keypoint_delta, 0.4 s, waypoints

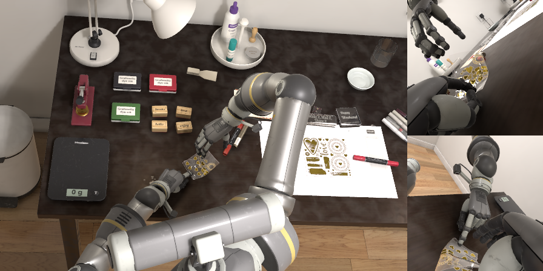R 219 1508 979, 1 100 -8, -87 -3 -50, 69, tips 13 -1 105, 17 79 106, 3 81 105, -10 79 102, -24 82 89. L 123 1613 906, 21 92 32, -50 38 -77, 0, tips 27 -65 80, 24 -92 102, 5 -33 54, -8 -32 50, -18 -32 46. Camera 2360, 10 82 56, 99 -12 0

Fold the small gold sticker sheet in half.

R494527495496498499517503511t500507500i500496500m500492500r500492500l501491503 L501502501498500498498500498t500501501i499505501m500500501r500500500l500501501
